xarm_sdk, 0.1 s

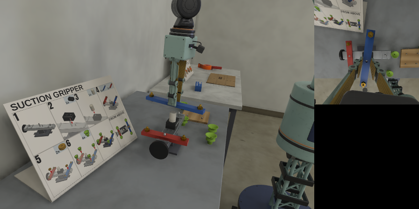R 418 -657 212, 2 -1 -100, -99 17 -2, 31. Base. Camera 1179 -485 500, -88 -28 -38, -33 94 6
arm.set_servo_cartesian([418.1, -657.3, 211.6, -178.9, -0.3, -99.8])
arm.set_gripper_position(151)
base.move(0.0, 0.0, 0.0)

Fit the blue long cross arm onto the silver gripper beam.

arm.set_servo_cartesian([368.5, -657.9, 223.6, -179.9, 0.2, -95.8])
arm.set_gripper_position(103)
base.move(0.0, 0.1, 0.0)
